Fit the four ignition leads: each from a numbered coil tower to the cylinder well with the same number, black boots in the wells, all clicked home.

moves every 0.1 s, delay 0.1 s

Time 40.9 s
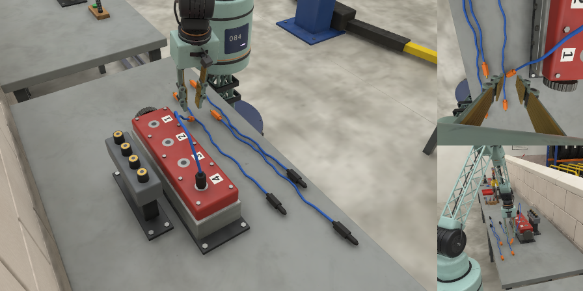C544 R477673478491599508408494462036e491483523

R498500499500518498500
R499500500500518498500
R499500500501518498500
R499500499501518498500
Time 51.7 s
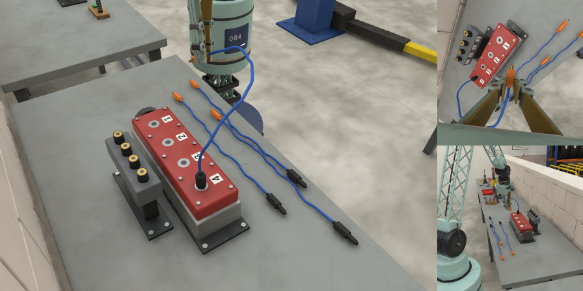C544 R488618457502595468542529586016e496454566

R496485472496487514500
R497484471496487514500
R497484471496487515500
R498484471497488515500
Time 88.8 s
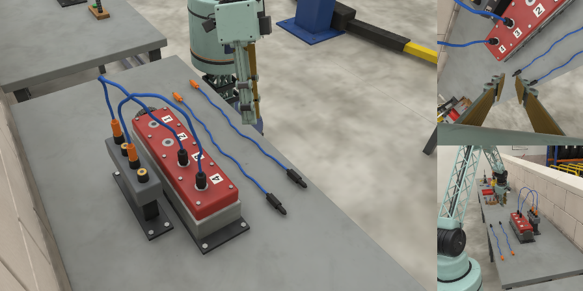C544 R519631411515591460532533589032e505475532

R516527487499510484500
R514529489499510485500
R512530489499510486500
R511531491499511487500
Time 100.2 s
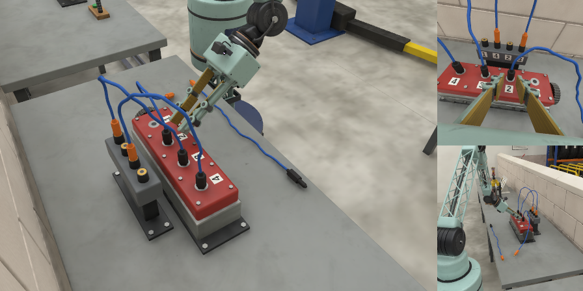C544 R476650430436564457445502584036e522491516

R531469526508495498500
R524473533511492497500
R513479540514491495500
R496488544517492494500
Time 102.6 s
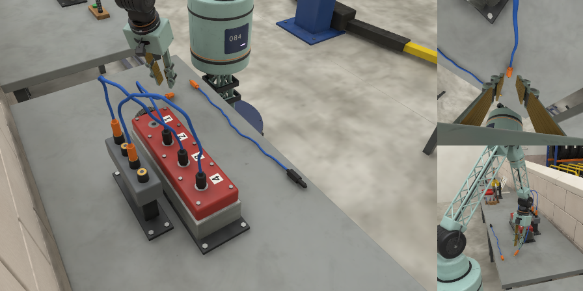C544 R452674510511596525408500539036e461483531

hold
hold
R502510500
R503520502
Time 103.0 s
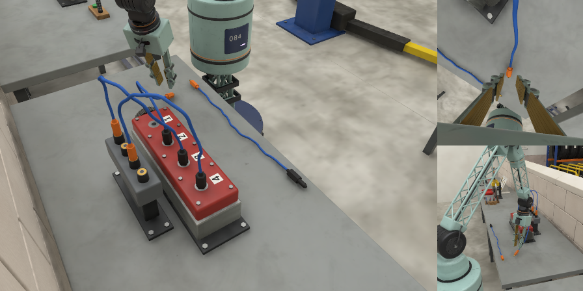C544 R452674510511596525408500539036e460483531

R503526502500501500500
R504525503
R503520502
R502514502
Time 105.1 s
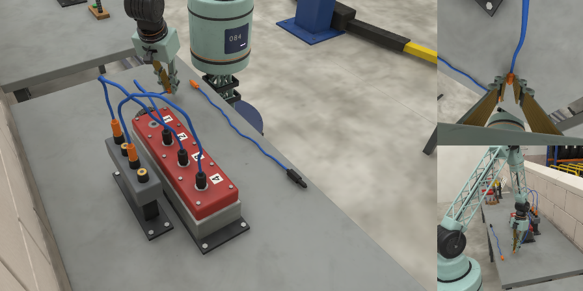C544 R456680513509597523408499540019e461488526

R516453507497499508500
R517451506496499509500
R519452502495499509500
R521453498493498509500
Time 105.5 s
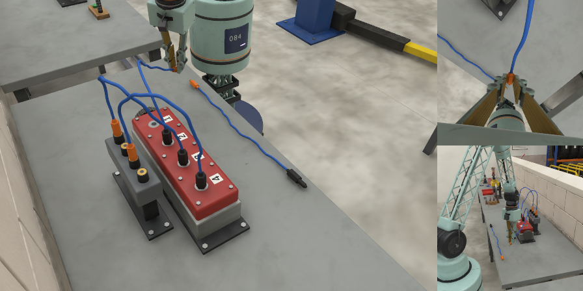C544 R462662516497599516409491540019e477469544

R524454494492496508500
R528456491492496508500
R531461484491496507500
R533466477491495506500
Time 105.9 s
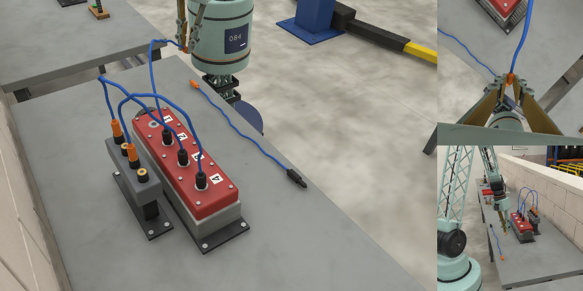C544 R474640513482598501409483537019e495454566

R535473471491495505500
R536478466490496504500
R536483461490496503500
R535486458490497502500
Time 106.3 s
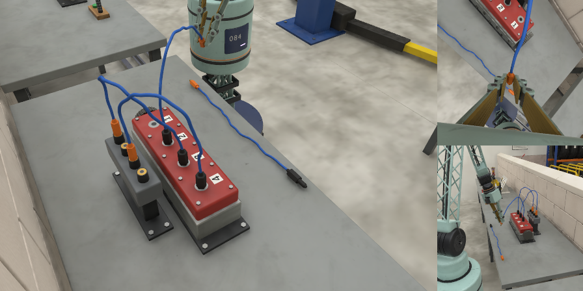C544 R490628501473595486408479534019e507449577

R534486457490498502500
R533484456489498502500
R529482454488499502500
R524482452488501502500
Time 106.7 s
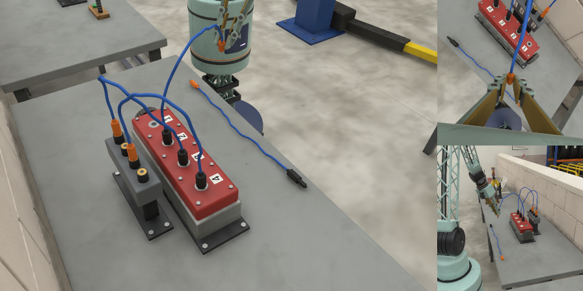C544 R504621482469591473408480535019e515450576

R515481451488503501500
R507480449487504501500
R495481449486506501500
R485482450486508501500
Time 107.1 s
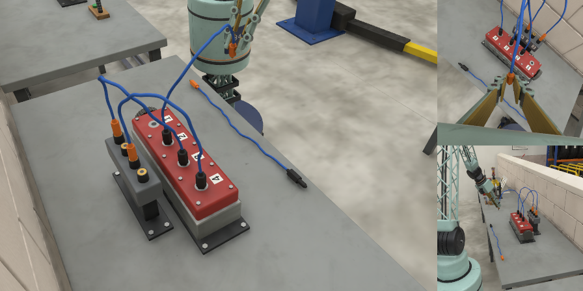C544 R510613461466586461411484543019e520452571

R473482455487510502500
R464482460488511502500
R461485464488512503500
R460490466489512504500
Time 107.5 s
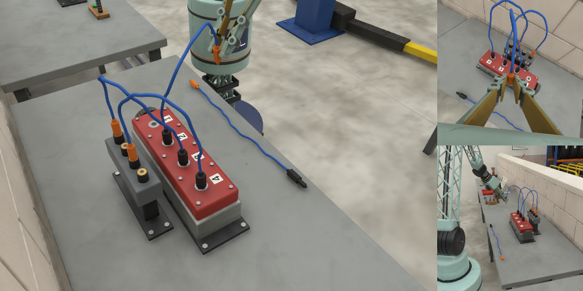C544 R498605443459579455419492559019e518455565

R460498464490512504500
R457504464491512504500
R457511466492512504500
R457517469492512505500
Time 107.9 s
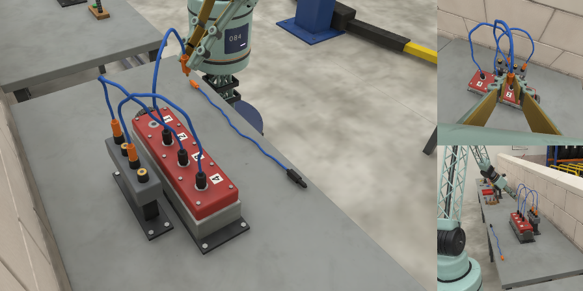C544 R483604430449573454430497571019e515461553

R458524472493511505500
R460531476494509505500
R463534479496506504500
R464536480497504503500
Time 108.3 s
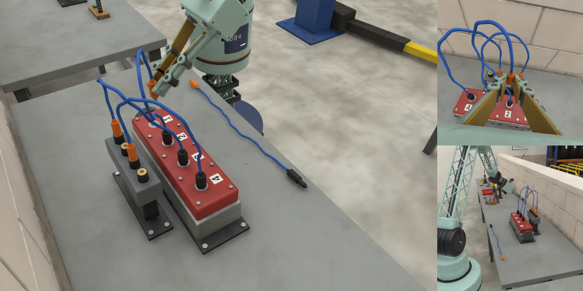C544 R464616417438567459444500583019e511473535

R466536481
R469535482
R475529485
R481522490
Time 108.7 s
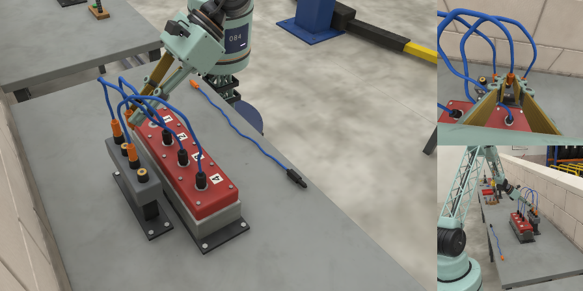C544 R450630409436565460447500585019e505485521

R490513495
hold
R499501500
hold
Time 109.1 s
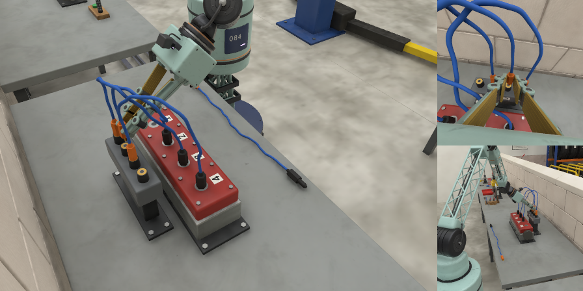C544 R447635407436564458446501584019e502489516

hold
hold
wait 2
R499504498
R499507496
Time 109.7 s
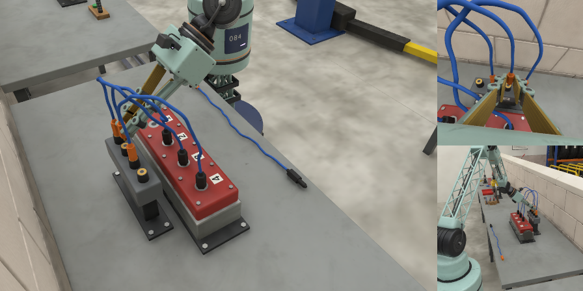C544 R446635406436564459446501584019e502489516

R499508496
R500507499
R501508500
R502510499
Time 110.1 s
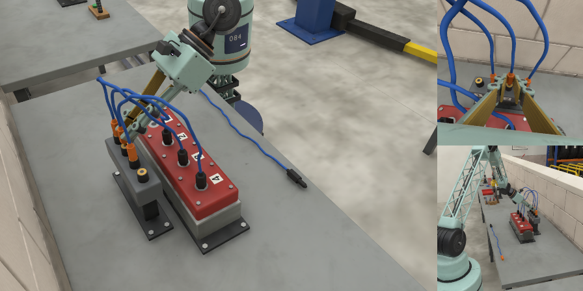C544 R446639405436565459446500584019e502492514

R502511499
R501512498
R501512498
R501514498
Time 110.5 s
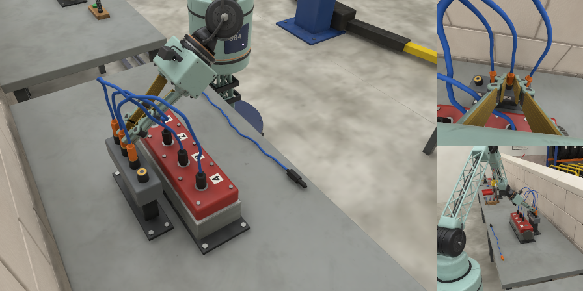C544 R446641405434563459447500585019e503494512

R501513498
hold
hold
hold
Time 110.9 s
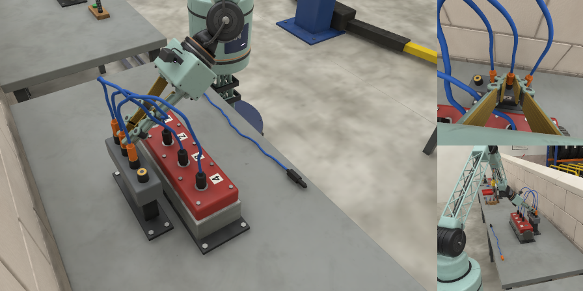C544 R446642405434563458447500585019e503495511

R501504498
R502498498
R502496498
hold
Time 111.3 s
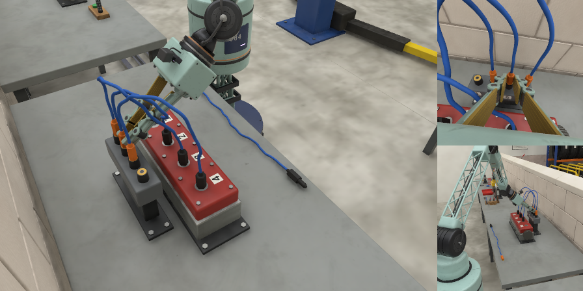C544 R446642405435565460447499585019e502495512

hold
R502500498
R501503497
R501504497
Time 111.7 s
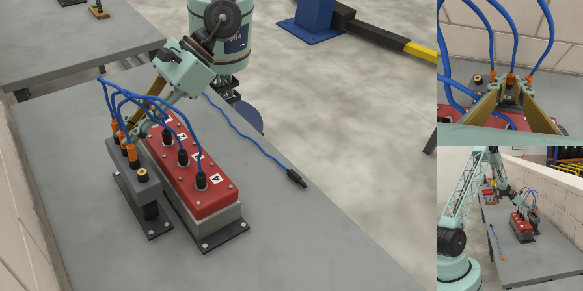C544 R446642405435565460447500585019e502494512

hold
hold
R501502497500499499517
R501500497
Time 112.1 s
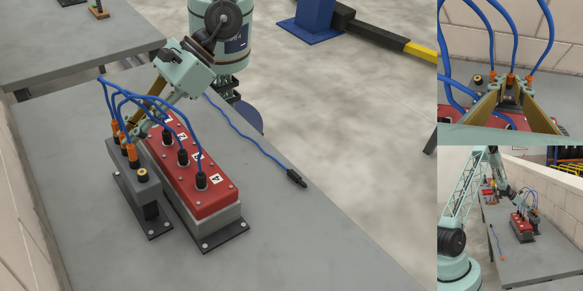C544 R446642405435564459447500585019e502495511

R501499498
hold
hold
hold
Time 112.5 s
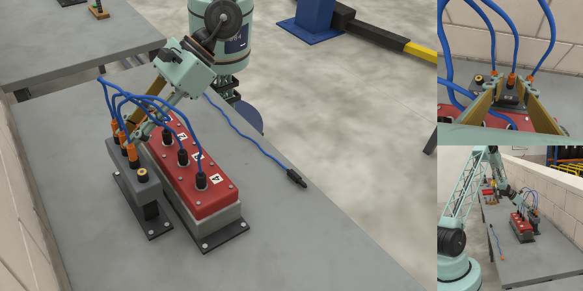C544 R446642405435564459446500584036e502494512

hold
hold
hold
R507492505500500500496
R516483511
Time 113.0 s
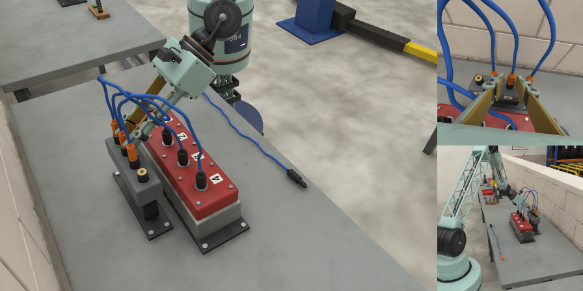C544 R446642405436564459446500584036e502494512

R526474517
R531471519
R535468522
R537465523
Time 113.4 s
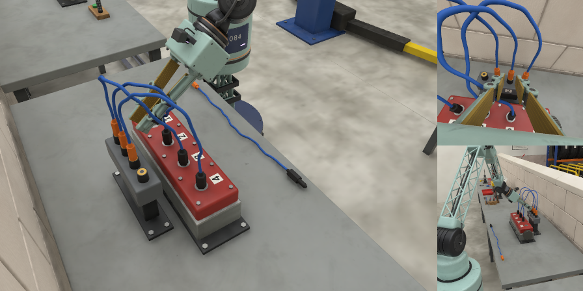C544 R456632411436564458445501584032e508485520

R536464523
R534464522500502499500
R530469518498503493500
R526476514496504488500
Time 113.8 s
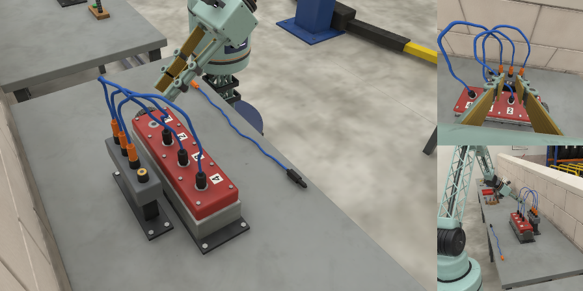C544 R472616421436564457445502584032e516473535

R523480512495504484500
R524484511494504482500
R526489510494504481500
R531495508496504481500
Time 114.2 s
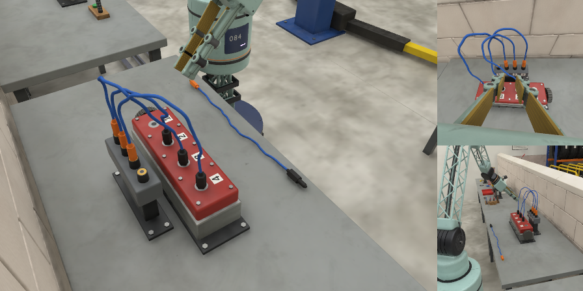C544 R483607427448572454452520586032e516463549

R533502505497505480500
R533508502499505480500
R532513499500505480500
R531517498501505480500
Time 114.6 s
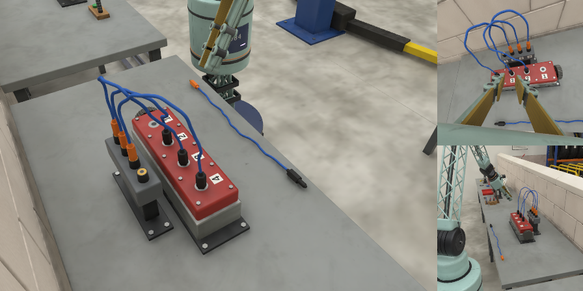C544 R496607430465581453467536587032e515459556

R529518498501506480500
R529517497502506481500
R529517496503506482500
R528517495503506482500
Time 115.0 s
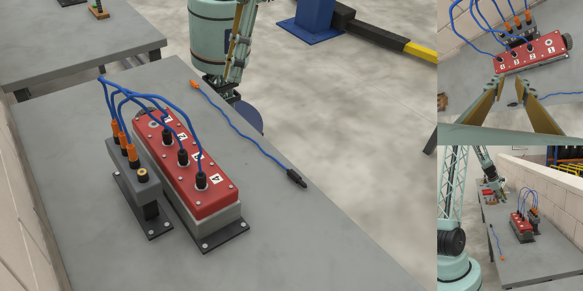C544 R509614429483589457486541590032e514461553

R527517496503505483500
R526516497503505483500
R525517497503506483500
R523519497503506483500
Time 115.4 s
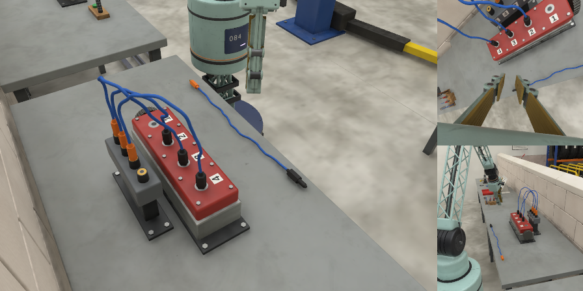C544 R521621428500592462504538592032e513464548

R523519497502506483500
R522520496502507483500
R521521496501507484500
R521521497501508485500
